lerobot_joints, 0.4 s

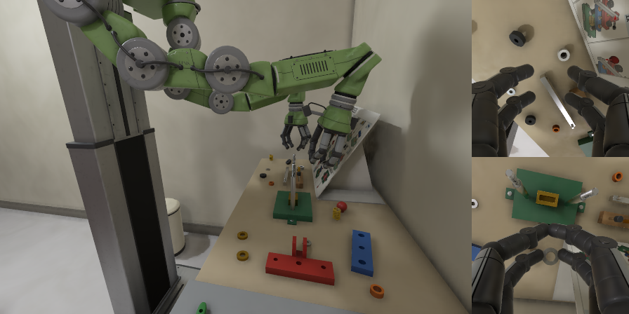R joints -21 38 34 25 67 -147 -21, 551 22 149, -29 2 -96, -22 97 9, 0, tips 18 -7 143, 18 5 142, -18 16 146, -18 -16 146. L joints 21 -15 70 50 131 133 -99, 474 351 106, 0 0 -100, 88 -48 0, 37, tips 19 26 146, 18 -27 147, -18 -26 147, -18 26 146. Torso joints 735. Base. Camera 513 -601 345, -30 91 -28, 95 29 -6
{"right_j1.pos": -21.4, "right_j2.pos": 38.0, "right_j3.pos": 33.8, "right_j4.pos": 25.2, "right_j5.pos": 67.0, "right_j6.pos": -146.6, "right_j7.pos": -20.9, "right_grip.pos": 0, "right_thumb_x.pos": 18.4, "right_thumb_y.pos": -7.2, "right_thumb_z.pos": 143.4, "right_index_x.pos": 18.4, "right_index_y.pos": 4.7, "right_index_z.pos": 142.1, "right_middle_x.pos": -18.4, "right_middle_y.pos": 15.8, "right_middle_z.pos": 146.1, "right_ring_x.pos": -18.4, "right_ring_y.pos": -15.9, "right_ring_z.pos": 146.0, "left_j1.pos": 21.5, "left_j2.pos": -14.9, "left_j3.pos": 70.4, "left_j4.pos": 49.9, "left_j5.pos": 131.0, "left_j6.pos": 133.4, "left_j7.pos": -99.3, "left_grip.pos": 29, "left_thumb_x.pos": 18.6, "left_thumb_y.pos": 26.3, "left_thumb_z.pos": 146.2, "left_index_x.pos": 18.4, "left_index_y.pos": -26.8, "left_index_z.pos": 146.9, "left_middle_x.pos": -18.4, "left_middle_y.pos": -26.3, "left_middle_z.pos": 146.8, "left_ring_x.pos": -18.4, "left_ring_y.pos": 26.1, "left_ring_z.pos": 146.3, "t1.pos": 734.7, "forward.pos": 0.0, "left.pos": 0.0, "turn_left.pos": 0.0}

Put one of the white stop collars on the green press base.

{"right_j1.pos": -32.9, "right_j2.pos": 28.4, "right_j3.pos": 44.3, "right_j4.pos": 28.6, "right_j5.pos": 53.9, "right_j6.pos": -156.0, "right_j7.pos": -39.6, "right_grip.pos": 0, "right_thumb_x.pos": 18.4, "right_thumb_y.pos": -2.8, "right_thumb_z.pos": 141.4, "right_index_x.pos": 18.4, "right_index_y.pos": -1.3, "right_index_z.pos": 139.2, "right_middle_x.pos": -18.4, "right_middle_y.pos": -2.2, "right_middle_z.pos": 139.1, "right_ring_x.pos": -18.4, "right_ring_y.pos": 2.2, "right_ring_z.pos": 139.0, "left_j1.pos": 21.4, "left_j2.pos": -13.2, "left_j3.pos": 65.7, "left_j4.pos": 53.6, "left_j5.pos": 130.1, "left_j6.pos": 134.7, "left_j7.pos": -100.2, "left_grip.pos": 29, "left_thumb_x.pos": 18.6, "left_thumb_y.pos": 26.3, "left_thumb_z.pos": 146.1, "left_index_x.pos": 18.4, "left_index_y.pos": -26.7, "left_index_z.pos": 147.0, "left_middle_x.pos": -18.4, "left_middle_y.pos": -26.2, "left_middle_z.pos": 146.9, "left_ring_x.pos": -18.4, "left_ring_y.pos": 26.2, "left_ring_z.pos": 146.3, "t1.pos": 740.0, "forward.pos": -0.1, "left.pos": 0.0, "turn_left.pos": 0.0}
